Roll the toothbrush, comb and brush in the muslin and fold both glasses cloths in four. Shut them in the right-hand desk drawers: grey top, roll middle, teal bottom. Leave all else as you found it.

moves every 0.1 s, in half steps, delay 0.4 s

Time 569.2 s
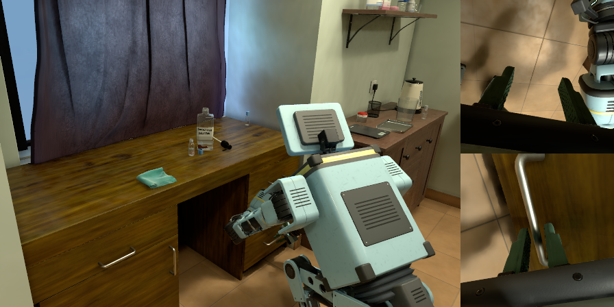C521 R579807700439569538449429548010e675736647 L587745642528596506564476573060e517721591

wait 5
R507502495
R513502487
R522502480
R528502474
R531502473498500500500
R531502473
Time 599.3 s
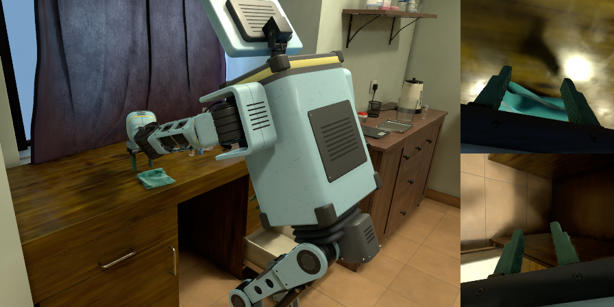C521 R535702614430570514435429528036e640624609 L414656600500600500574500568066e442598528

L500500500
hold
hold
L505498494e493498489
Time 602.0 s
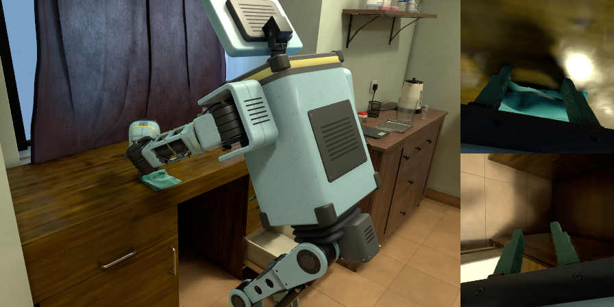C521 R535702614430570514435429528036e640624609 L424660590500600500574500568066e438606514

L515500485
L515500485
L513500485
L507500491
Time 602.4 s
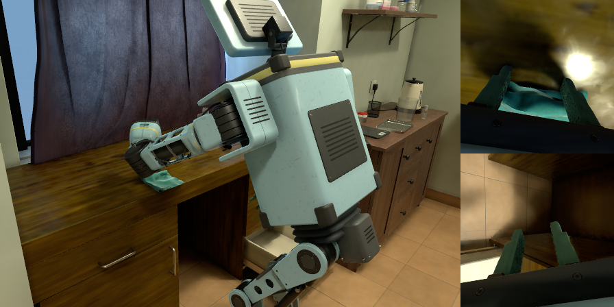C521 R535702614430570514435429528036e640624609 L427660587500600500574500568066e437608510

hold
hold
hold
hold
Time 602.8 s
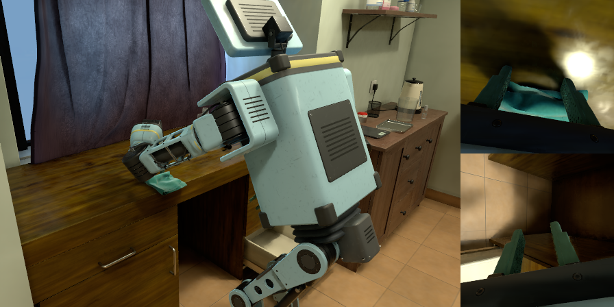C521 R535702614430570514435429528036e640624609 L429660584500600500574500568066e437609507

L498494504500500500496
L495488506
L495484506500500500496
L495482506
L498470502504506502496
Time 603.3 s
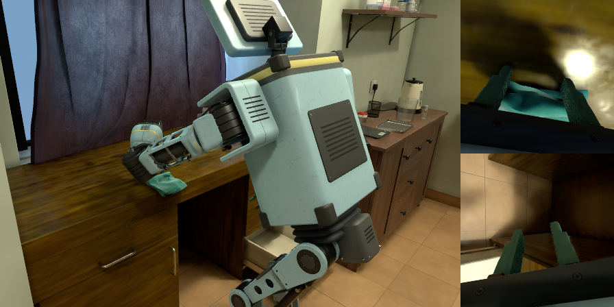C521 R535702614430570514435429528036e640624609 L429660584500600500574500568062e437609508

L502456498507510507500
L502450496507514509500e481480482
L505454494507516511500
L511470487509520515500
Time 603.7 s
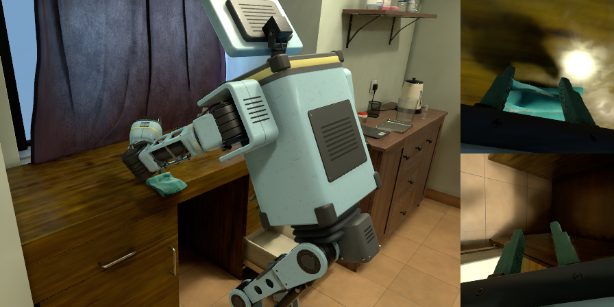C521 R535702614430570514435429528036e640624609 L428655585499600501575500566054e436607508

L518484478508524519500
L522494474508526521500
L524496474508526523500
L524496476510526523500
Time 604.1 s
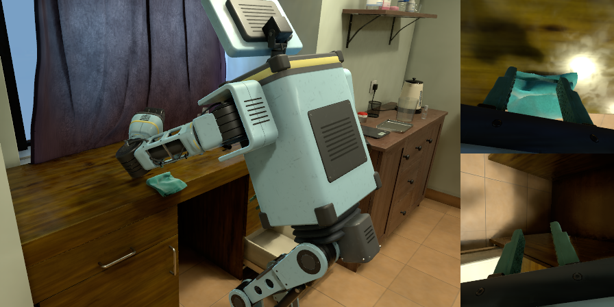C521 R535702614430570514435429528036e640624609 L430646584491599508582503557054e433604503

L524496476510526521500
L524496476508526521500
L526494476508528523500
L526492476510528523500
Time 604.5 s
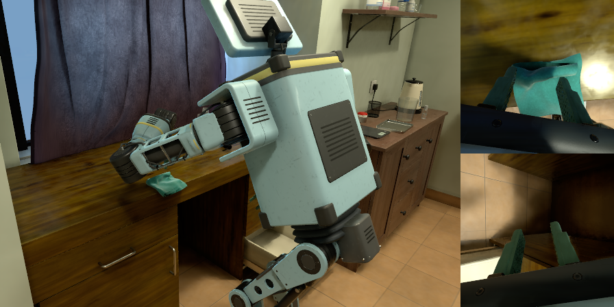C521 R535702614430570514435429528036e640624609 L435644578477596518590514541054e431605494

L524494478508524521500
L515496485505516512500
hold
hold
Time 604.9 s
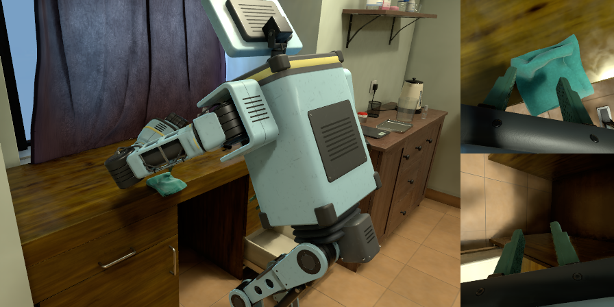C521 R535702614430570514435429528036e640624609 L441643572465588532593529521054e430605486

hold
hold
L507504493501508512500
L513508485500518524500
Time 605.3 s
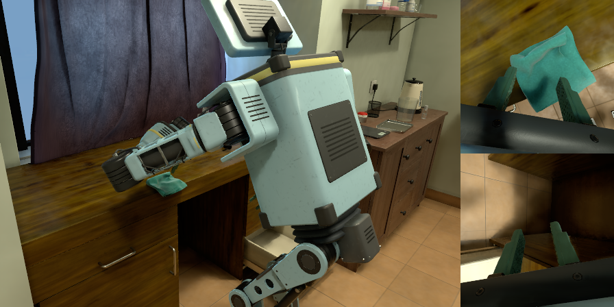C521 R535702614430570514435429528036e640624609 L442642571464586534593532517054e430605483

L518510479501522530500
L518508479501522532500
L518508481501522530500
L518508481501522530500e501500486
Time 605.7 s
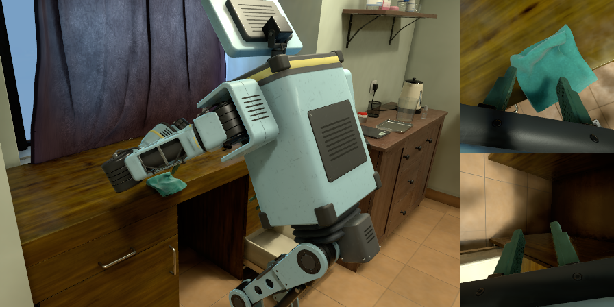C521 R535702614430570514435429528036e640624609 L444643569457582538590543510054e430606482

L518508481499522530500
L520508482499522530500
L520508482501522530500
L518508483501522530500
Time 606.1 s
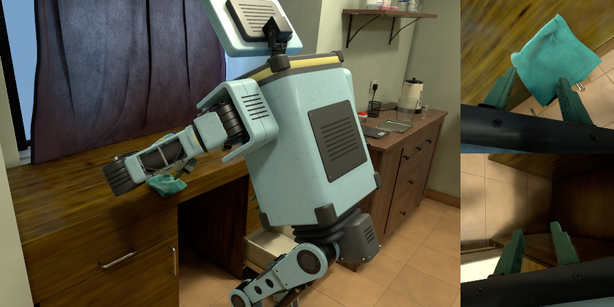C521 R535702614430570514435429528036e640624609 L448645565446570547578562496054e431607478

L515516487501518532500
L509524491499514536500
L509526493499512536500
L509526493501512536500
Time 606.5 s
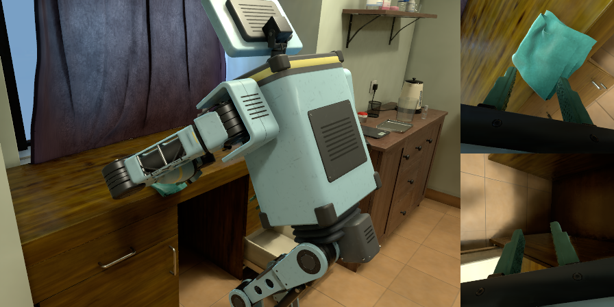C521 R535702614430570514435429528036e640624609 L452647562441559555563576486054e432608475

L511528491501512536500e511518507
L511526491499512534500
L507516495500508522500
hold
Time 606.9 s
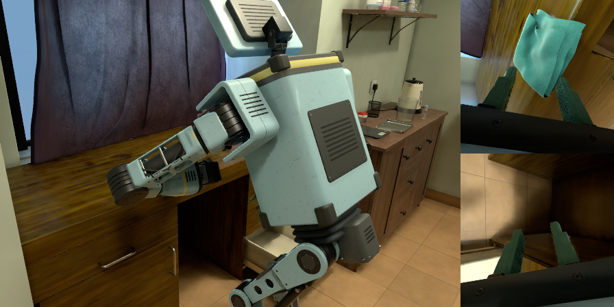C521 R535702614430570514435429528036e640624609 L453652560433542561539590481054e435613475

hold
hold
hold
L496510504
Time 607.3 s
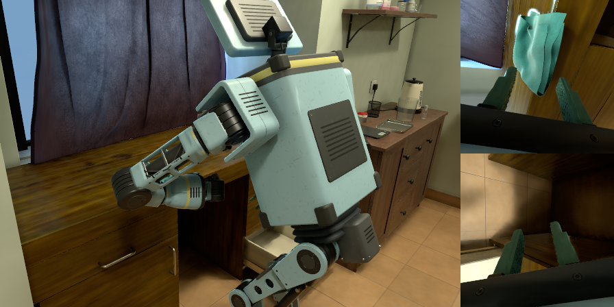C521 R535702614430570514435429528036e640624609 L455656558431530565522595479054e436615475

L493520509
L493524511
L495522510
L491514511
L487504513
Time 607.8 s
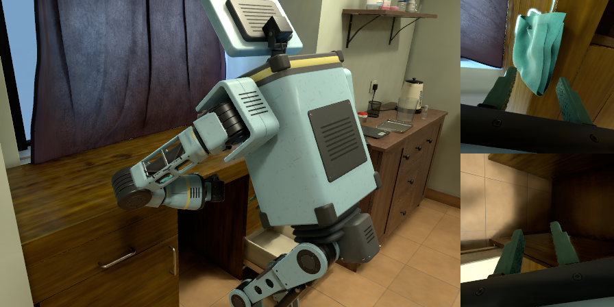C521 R535702614430570514435429528036e640624609 L454658559431531565522595479054e437616476

L485498515
L485498515
L485500515
L485500515e493492511
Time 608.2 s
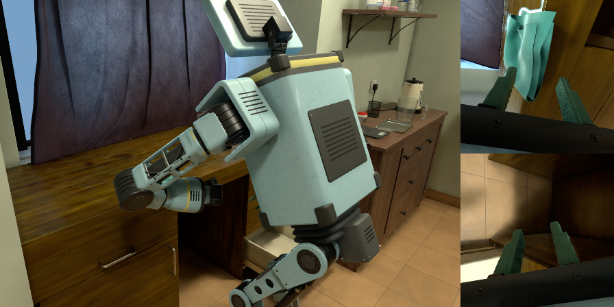C521 R535702614430570514435429528036e640624609 L452661562431531565522595479054e437616477

L485500513
L487500513
L491500507
hold
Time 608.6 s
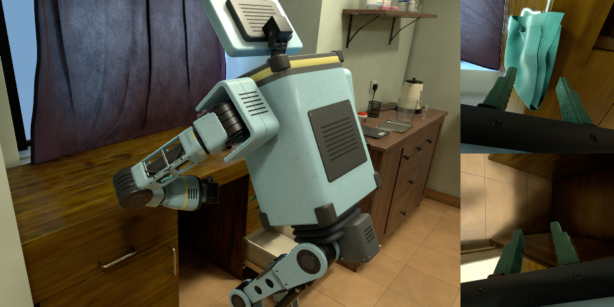C521 R535702614430570514435429528036e640624609 L449661565431531565522595479054e436615478

hold
hold
L500498500500500500496
L500496500
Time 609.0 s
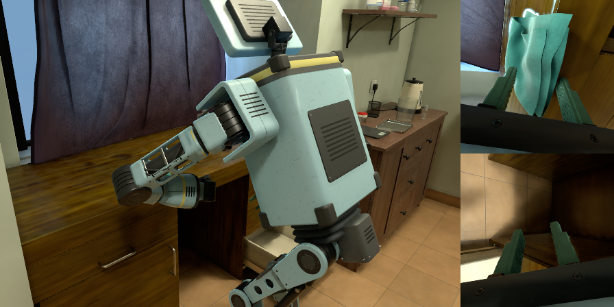C521 R535702614430570514435429528036e640624609 L447661567431531565522595479054e435614479

L500496500500500500496
hold
L500498500500500500496
hold
L498500500500500500496
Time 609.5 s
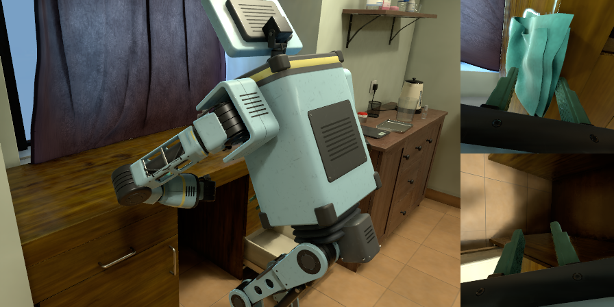C521 R535702614430570514435429528036e640624609 L447660567431531565522595479046e435614479

hold
L500500500500500500496
hold
L502500500500500500496
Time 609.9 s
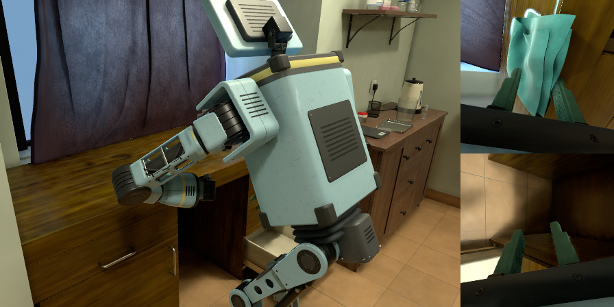C521 R535702614430570514435429528036e640624609 L447660567431531565522595479038e435614479

hold
L500500500500500500496
hold
L500500500500500500496
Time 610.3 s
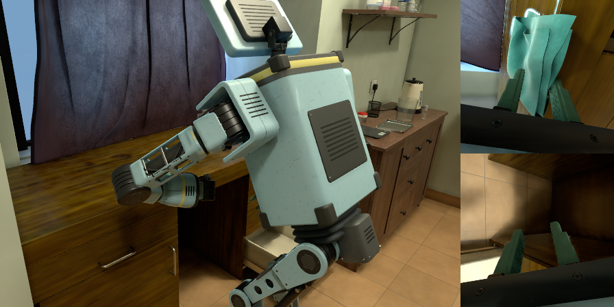C521 R535702614430570514435429528036e640624609 L447660567431531565522595479030e435614479

hold
L500500500500500500496
hold
L500500500500500500496
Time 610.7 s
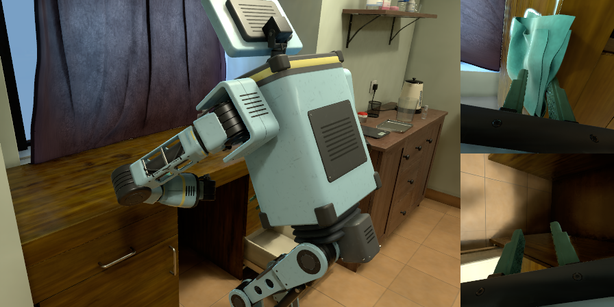C521 R535702614430570514435429528036e640624609 L447660567431531565522595479022e435614479

hold
L500500500500500500496
hold
L500500500500500500497
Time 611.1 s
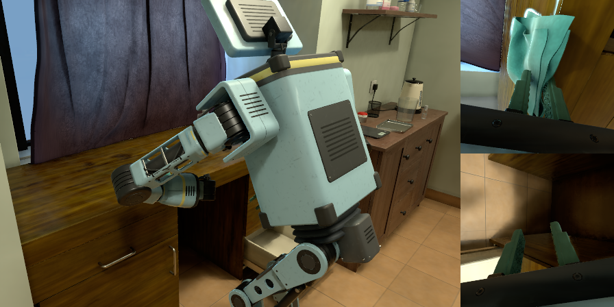C521 R535702614430570514435429528036e640624609 L447660567431531565522595479014e435614479

hold
L500502500500500500497
hold
hold
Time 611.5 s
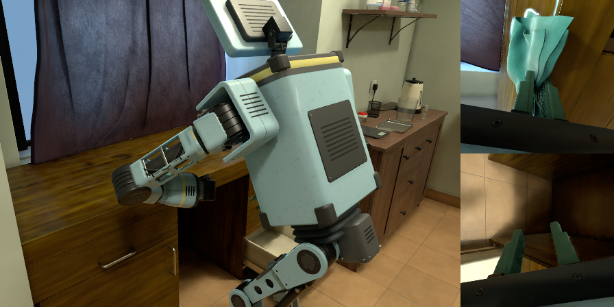C521 R535702614430570514435429528036e640624609 L447660567431531565522595479005e435614479

hold
hold
L500504500498500498505
hold
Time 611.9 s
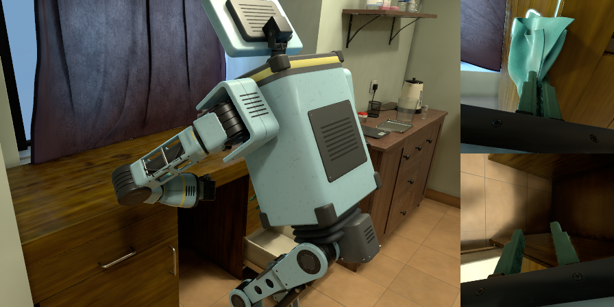C521 R535702614430570514435429528036e640624609 L447660567431530566522595479004e435614479

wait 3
L500498498498500498500
L500492498496500496500
L500488500494500495500
L500486502494500495500
L500488502496500496500
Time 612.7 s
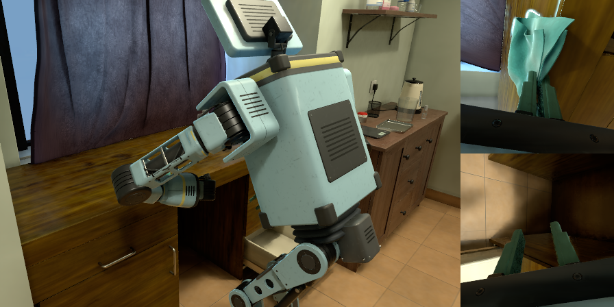C521 R535702614430570514435429528036e640624609 L447659567431531565523595479004e435614479

L498488500496500496500
L496484500493500491500
L498480502489500487500
L498480502487500487500
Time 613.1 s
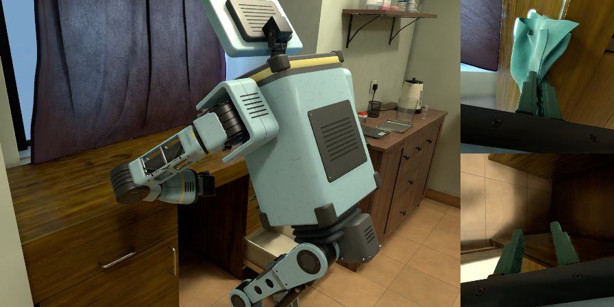C521 R535702614430570514435429528036e640624609 L447657567432535564526594476004e434612479

L498480502487500487500
L498480502487500487500e485472507
L498480500485500487500
L500478500485500487500
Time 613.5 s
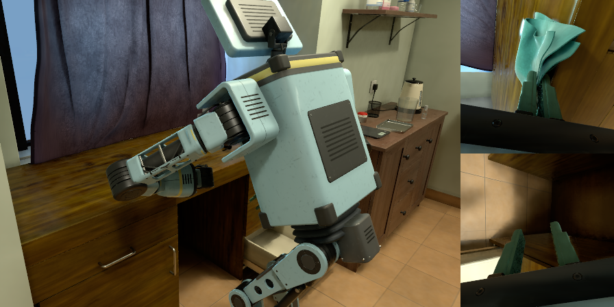C521 R535702614430570514435429528036e640624609 L447654567435544562532590470004e432608478

L500478500487500485500
L500478502487500485500
L500478502483500484500
L500478504483500482500
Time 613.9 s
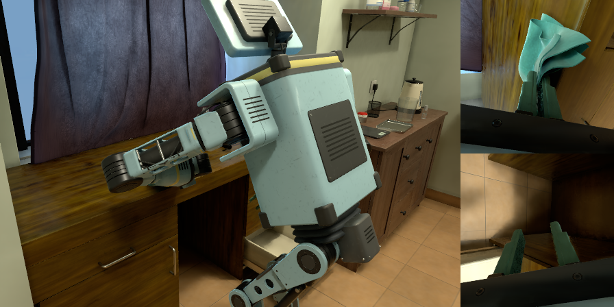C521 R535702614430570514435429528036e640624609 L446649567440558556541582460004e429603479

L499478506483500482500
L498478504483500482500
L498478504483500482500
L498476504483500482500
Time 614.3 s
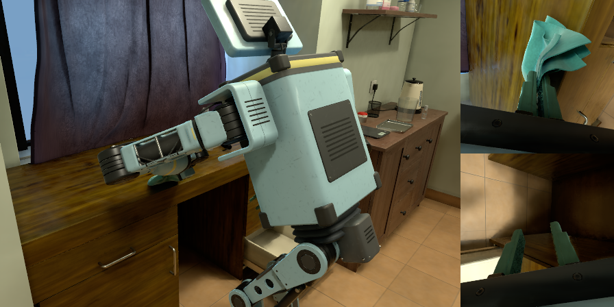C521 R535702614430570514435429528036e640624609 L446644567447568550549573453004e427597481

L500476504483500482500
L502472502484498480500
L504468502482496480500e492468521
L504466502482496478500
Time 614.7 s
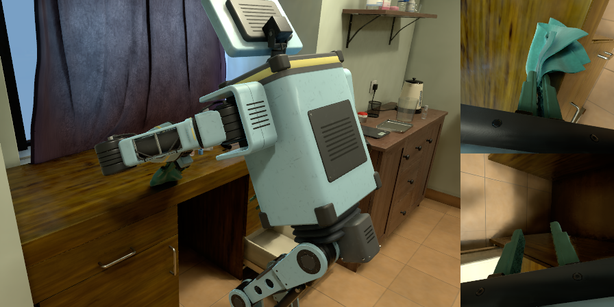C521 R535702614430570514435429528036e640624609 L446639568458581540559558444004e425592483

L504464504482498478500
L506464503480498478500
L506466505482498480500
L504480504489498487500
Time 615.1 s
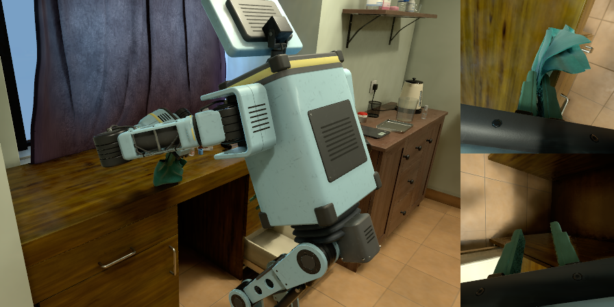C521 R535702614430570514435429528036e640624609 L446633569468590530566544439004e423586487

hold
L500500498
hold
hold
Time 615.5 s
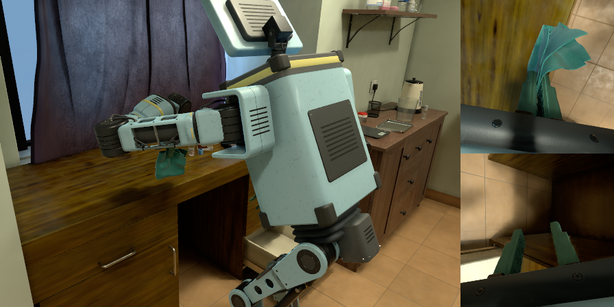C521 R535702614430570514435429528036e640624609 L447626570482597517573524436004e423582492

hold
hold
hold
hold
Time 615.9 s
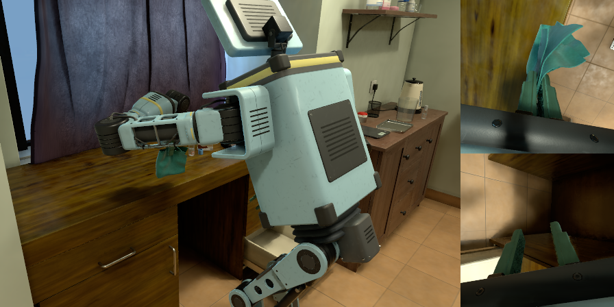C521 R535702614430570514435429528036e640624609 L447625570482597517573524436004e423582492

hold
hold
hold
hold
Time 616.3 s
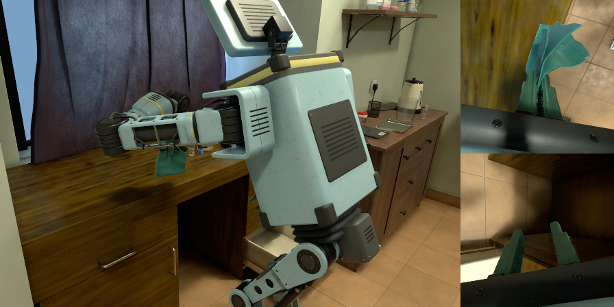C521 R535702614430570514435429528036e640624609 L447626570482597517573524436004e423582492

hold
hold
B500499500
B500497498
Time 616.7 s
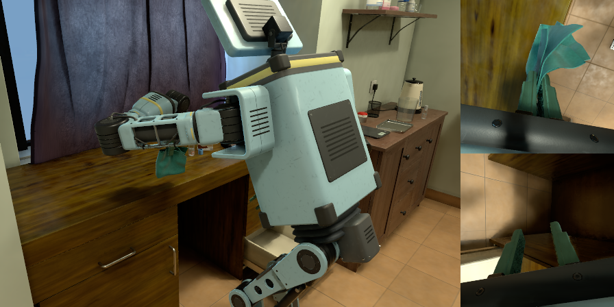C521 R535702614430570514435429528036e640624609 L447626570482597517573524436004e423582492

B499495496
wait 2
B500499499
B500498498
B500497497
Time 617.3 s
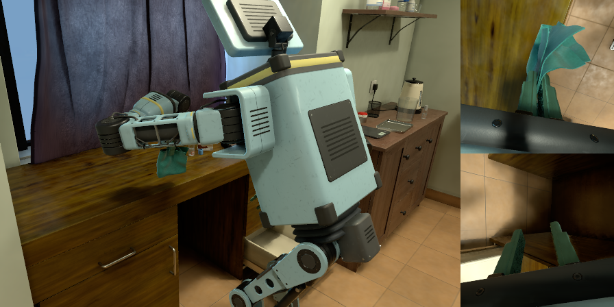C521 R537702615430570515436429529036e642624609 L449626571483597517572524435004e424582494

B500496497
B499494496
L500500500 B499493495
B499493494
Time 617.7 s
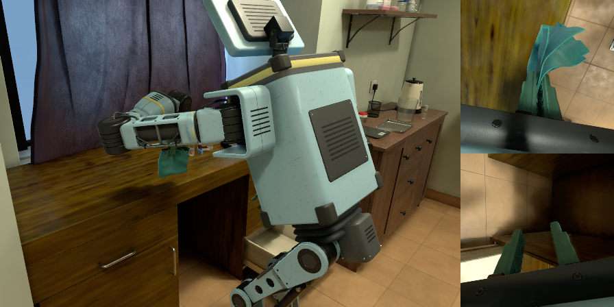C521 R537702616430570515436429529036e643624609 L450626572483597517572524435004e424582495

B499493494
B499492494
B499491493
B499490492
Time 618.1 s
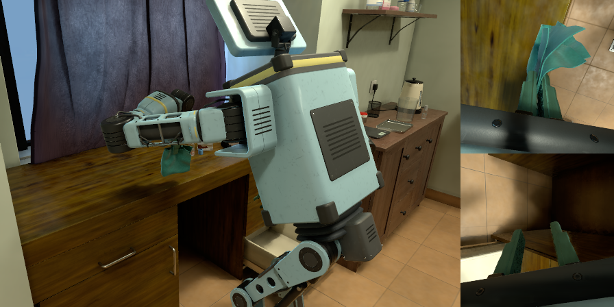C521 R541702618430570516436429530036e646624610 L452626575483597517571524434004e426582499

B499490492
B499490492
B498489492
B498489492
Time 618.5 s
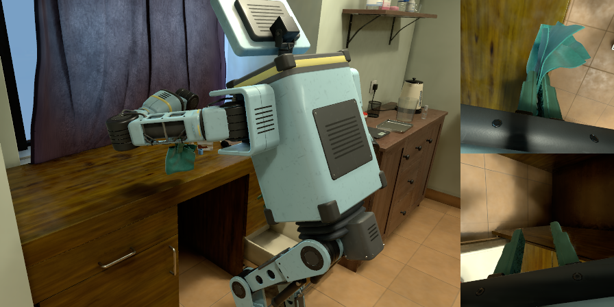C521 R546702620430570517437429531036e651624611 L456626580483597518570524433004e429582504

B499489492
B499490492
B499490492
B498490492
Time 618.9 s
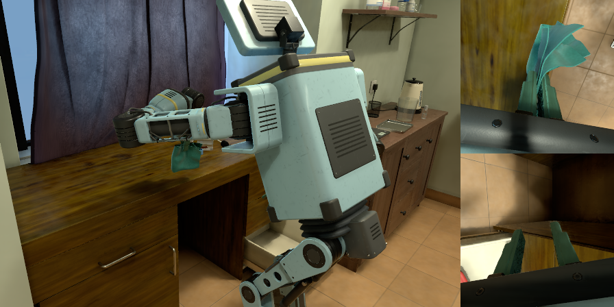C521 R552702623431570519437429533036e657624611 L461626585484597518568524431004e432582510

B498490492
B499490492
B499491493
B499492494
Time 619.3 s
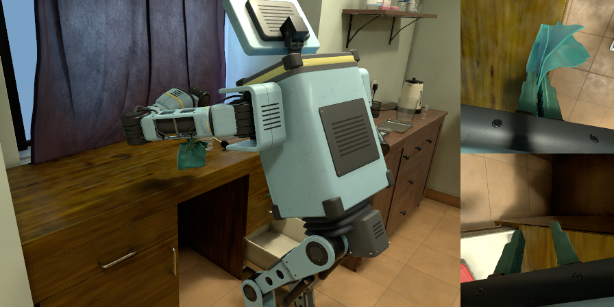C521 R558702626431570521438429534036e663624612 L467626590484597518567524429004e435582516

B499493494
B499493495
B499494495
B500495496
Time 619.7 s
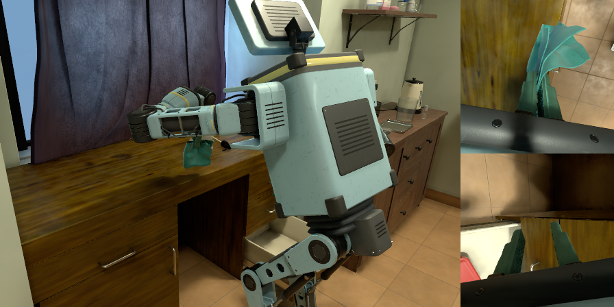C521 R563702629432570522439429536036e668624612 L472626595484597519565524428004e439582521

B500496497
B500497498
hold
hold
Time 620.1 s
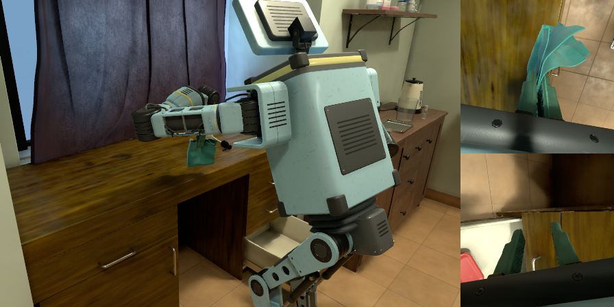C521 R567702631432570523440429536036e671624612 L475626598485597519564524427004e441582525

hold
B500499499
hold
hold
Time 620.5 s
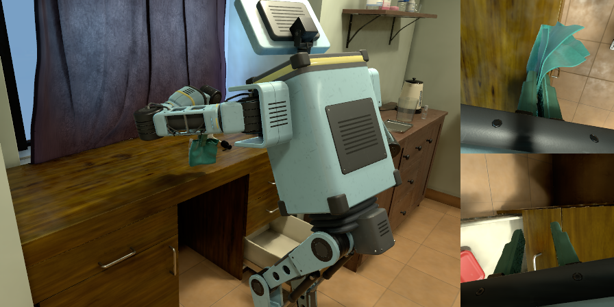C521 R569702631432570523440429537036e672624612 L476626599485597519563524427004e441582526

B499498499
B499498498
B500497498
B500497498
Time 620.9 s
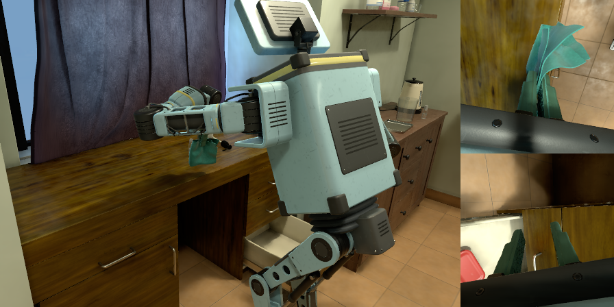C521 R569702632432570524440429537036e672624612 L477626599485597519563524427004e441582526

B500497498
B499497497
B499497497
B500496497
